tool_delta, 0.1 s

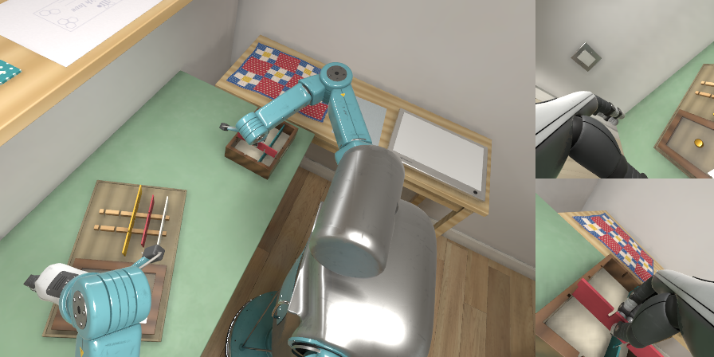R 136 872 748, 5 100 7, 46 -9 89, 0, tips 15 39 124, 20 54 125, 4 53 125. L -190 623 154, 0 100 0, 94 0 -34, 96, tips 15 12 123, 21 -106 124, 4 -106 125. Base. Camera 1779, 16 81 56, 98 -19 0

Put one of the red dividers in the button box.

R500501501502501496500t500509497i500495498m500496498 L500500500 B500500500
